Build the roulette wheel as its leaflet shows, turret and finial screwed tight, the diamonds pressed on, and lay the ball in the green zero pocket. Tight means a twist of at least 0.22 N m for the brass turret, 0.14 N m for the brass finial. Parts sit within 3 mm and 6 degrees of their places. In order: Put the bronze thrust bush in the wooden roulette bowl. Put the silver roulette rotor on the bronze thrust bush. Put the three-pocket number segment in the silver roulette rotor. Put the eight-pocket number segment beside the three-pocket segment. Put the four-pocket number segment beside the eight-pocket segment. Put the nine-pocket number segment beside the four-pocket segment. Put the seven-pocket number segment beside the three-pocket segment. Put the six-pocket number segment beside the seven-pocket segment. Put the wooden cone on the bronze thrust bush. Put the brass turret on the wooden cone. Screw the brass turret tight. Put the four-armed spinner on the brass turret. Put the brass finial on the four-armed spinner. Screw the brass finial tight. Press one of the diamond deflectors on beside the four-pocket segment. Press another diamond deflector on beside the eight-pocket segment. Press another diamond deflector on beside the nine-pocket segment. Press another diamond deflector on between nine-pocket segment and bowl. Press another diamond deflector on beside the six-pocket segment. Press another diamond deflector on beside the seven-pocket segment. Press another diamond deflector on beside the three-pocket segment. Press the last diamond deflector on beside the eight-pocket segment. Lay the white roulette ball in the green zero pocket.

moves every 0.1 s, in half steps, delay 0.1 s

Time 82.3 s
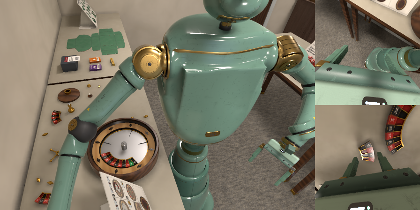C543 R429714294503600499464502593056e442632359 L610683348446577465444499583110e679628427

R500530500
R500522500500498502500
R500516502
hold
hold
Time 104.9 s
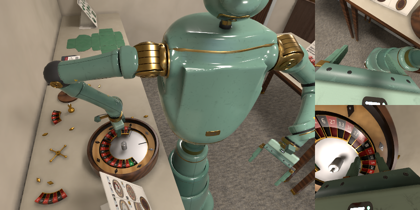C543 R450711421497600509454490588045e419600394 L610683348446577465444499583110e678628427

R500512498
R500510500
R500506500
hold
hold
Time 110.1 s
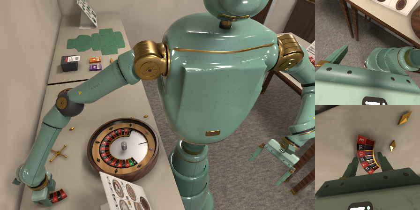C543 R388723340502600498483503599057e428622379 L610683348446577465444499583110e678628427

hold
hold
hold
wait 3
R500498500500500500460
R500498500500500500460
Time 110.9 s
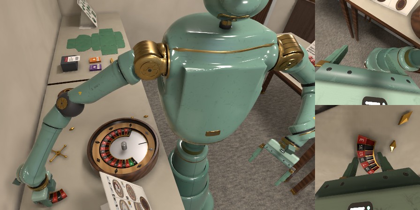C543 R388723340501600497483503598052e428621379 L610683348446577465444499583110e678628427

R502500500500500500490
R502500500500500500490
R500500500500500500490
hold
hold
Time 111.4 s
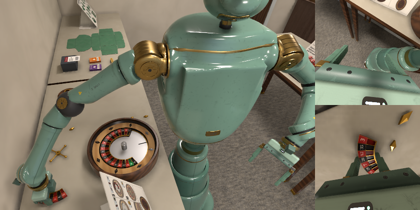C543 R388723340501600498483503599045e428621379 L610683348446577465444499583110e678628427

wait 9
R500486500
R500472500
R500450502
R502432502
R515422513500498498500
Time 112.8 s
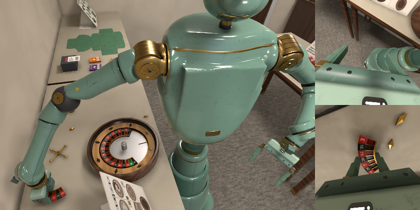C543 R388717340501600497483503599045e424614381 L610683348446577465444499583110e678628427

R535426524500496498500
R552448537500486498500
R561470546502474498500
R569482554502472498500
R575484560502472498500e514440459
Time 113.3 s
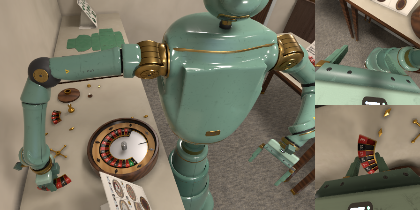C543 R398702347501600497473503596045e419585376 L610683348446577465444499583110e678628427

R577484562502474498500
R581482563502474498500
R583484561500474498500e550480393
R585488561500474498500e547500411
R581486559500472498500e531508448
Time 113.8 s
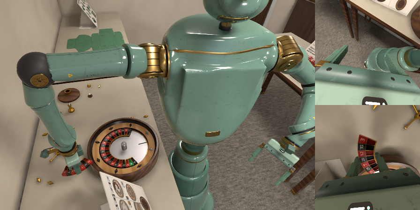C543 R417698361502600498452503588045e427573356 L610683348447577465444499583110e679628427

R581486559500470498500e518510471
R583490553500470498500e502516492
R587494547498470496500
R590496545498470494500
R590498543496468494500
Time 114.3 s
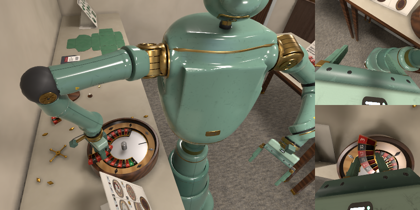C543 R442695377504600499429504570045e431578349 L610683348446577465444499583110e678628427

R592500539496468494500
R592500539496468494500
R584500535496468494500
R576504528496468494500e469554622
R575514526496476492500e482564633
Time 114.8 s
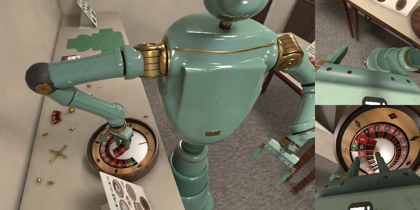C543 R464695386509600498413509549045e420588372 L610683348446577465444499583110e678628427

R575522524494484492500e499574624
R565530518494488492500e513574589
R551538511496488492500e517564551
R528540508
R510536503e511532513
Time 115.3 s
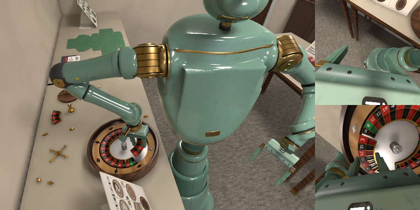C543 R483701392516599496407516533045e420607400 L610683348446577465444499583110e679628427

R500528502
R498518500
R498510500
hold
hold
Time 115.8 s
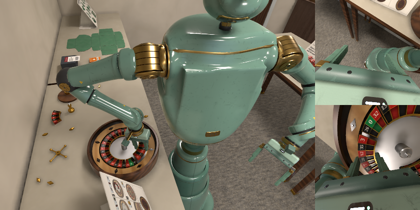C543 R486709392517598496407518531045e422612402 L610683348446577465444499583110e679628427

hold
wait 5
R498504500
R498508500
R498510500
R500510498
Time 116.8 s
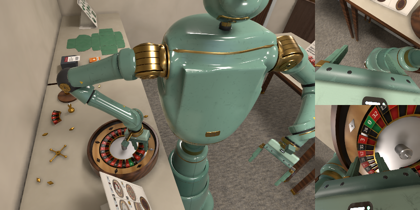C543 R485710392517598496407518531045e423613402 L610683348446577465444499583110e679628427

R502510500
R500510500
R500510500
R500508502
R500504502
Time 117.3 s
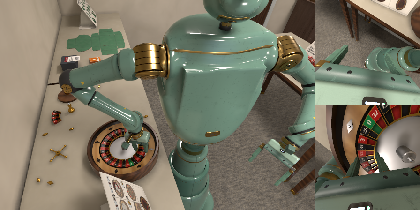C543 R485713392517598496407518531045e423615403 L610683348446577465444499583110e679628427

hold
R500500500
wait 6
R500500500500500502514
R500500500500498502508
hold
hold
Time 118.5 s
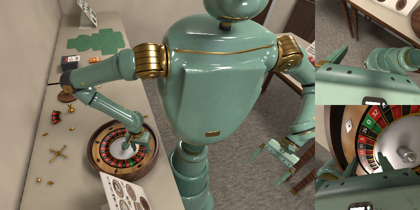C543 R485714392516599496406517530053e424616404 L610683348446577465444499583110e679628427

hold
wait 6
R498488500500500500504
R496472502
R492454502
R482440503
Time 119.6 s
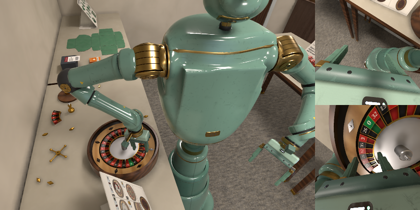C543 R485711392517599496406517530057e423613402 L610683348446577465444499583110e679628427

R458436500502496504500
R434440498504490508500
R416450497503488510500
R408458497503486512500e510408396
R406464497503486512500
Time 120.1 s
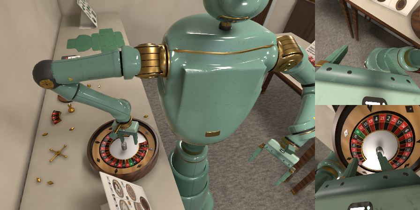C543 R469694392511599499403511524057e418592382 L610683348446577465444499583110e679628427

R404466497501488510500e524422425
R404472493502486508500
R402476490502484506500
R403480488500482504500
R403484486500480502500
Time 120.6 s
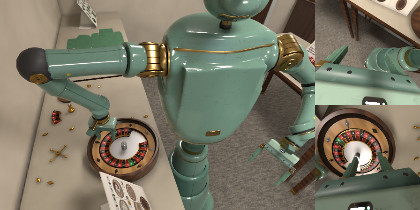C543 R444686390504600502401504510057e424572363 L610683348446577465444499583110e678628427

R403486486500480500500
R403486484500480500500e500462530
R405484485500482502500
R403484486500482502500
R401486486500482502500
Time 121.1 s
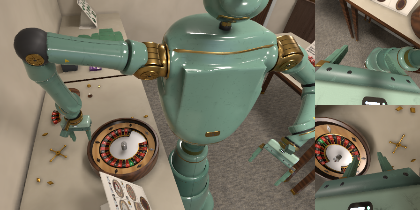C543 R418682386503600502400503492057e425561368 L610683348446577465444499583110e679628427

R403488486500482502500
R411488487500484500500
R419488487502486500500
R429490488500486500500
R438492490500488500500
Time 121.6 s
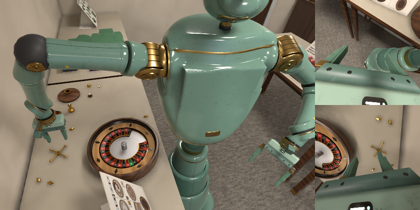C543 R396679383502600503403503478057e426564365 L610683348446577465444499583110e679628427

R448494493500490500500
R456494491500492500500
R468494494500494502500
R480496497
R490498499
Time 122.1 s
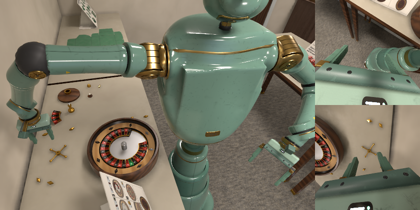C543 R383678381502600504405503469057e424569365 L610683348446577465444499583110e679628427

hold
hold
hold
B498500500
B490499500
B480497499
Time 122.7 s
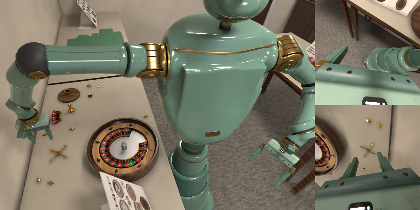C543 R382677382502600504405503469057e424570365 L610683348446577465444499583110e679628427

B470496498
B460495497
B452494497
B445493497
B441493497
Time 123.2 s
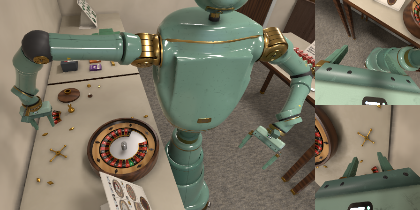C543 R376677403502600503405503470057e419570384 L604683368446577466445499584110e674628443

B438493496
B438493496
B438492497
B441492497
B447494497
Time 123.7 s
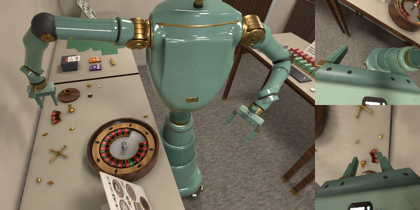C543 R367677438502600503404503471057e410570417 L595683400446577466446499584110e666628474

B454495497
B462495498
B471496498
B482498499
B492499500
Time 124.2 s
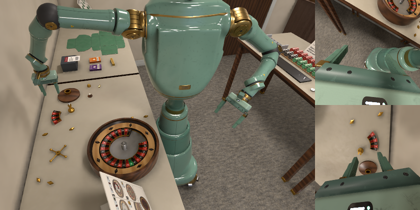C543 R362677459502600503404503472057e404570441 L589683419445577467447499585110e661628495

hold
hold
hold
hold
L500500502
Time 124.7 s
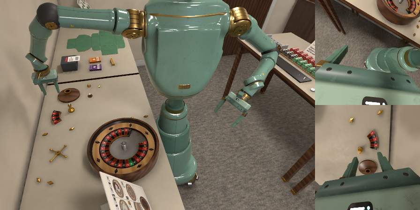C543 R362677461502600503404503472057e404570443 L589683421445577467447499585110e660628497

R500508500e498506506 L500508500e513494487
R500522498e497518510 L500524498e523494475
R500536500e497530512 L500538500e524504473
R500548502e495540512 L500548500e517516475
R500550500e496544508 L500548500e513522481
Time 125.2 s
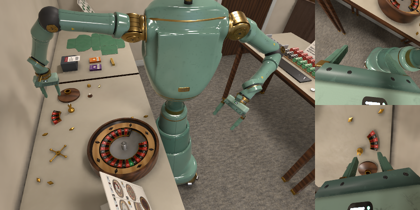C543 R362684461502600503404503472057e403573445 L589689421446577467447499585110e664628493

R500542500e498538504 L502540500e511524485
R500538500e500538502 L502540502e511526487
R502542500e500542502 L500544500e509528484
R500540500e500538500 L500540500e509528484
R500540500e500538502 L500538500e509526486
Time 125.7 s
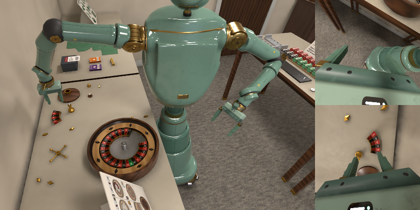C543 R362696461502600503404503472057e403585446 L589702421445577467447499585110e666635489

R500536500e500536500 L500534502e509524484
R500526502e502528498 L500524500e511516485
hold
R500500500
hold
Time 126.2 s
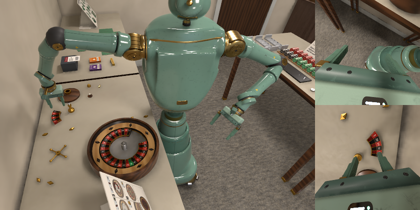C543 R362702461502600503404503472057e403593446 L589708421445577467447499585110e669640485

L500502502
hold
hold
hold
hold
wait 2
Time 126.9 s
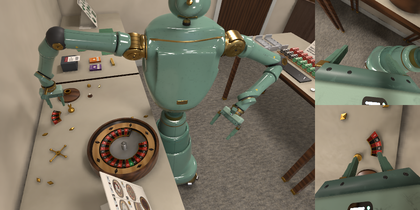C543 R362702461502600503404503472057e403593446 L589708421445577467447499585110e669640485

R492508498
R484520495500498500500
R472536494500496500500
R465550490498494500500
R468554492
